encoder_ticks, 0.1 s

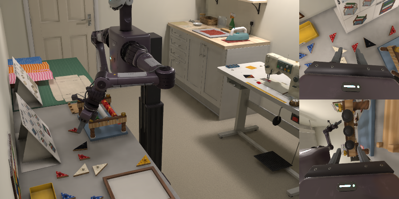R joints 22 81 -116 99 47 67 -49, 166 -231 108, 22 98 0, 0 0 -100, 52. L joints 113 100 -117 121 -64 -1 -101, 418 376 213, 36 -21 -91, -51 -86 0, 42. Torso joints 802. Base. Camera 655 1797 997, -36 -84 -41, -92 38 1
2302,2968,732,3175,2578,2806,1486,52,3332,3190,720,3422,1324,2034,904,42,802,0,0,2048

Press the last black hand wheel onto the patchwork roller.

2207,2973,775,3110,2731,2862,1597,52,3332,3189,720,3422,1324,2034,904,42,802,0,0,2048
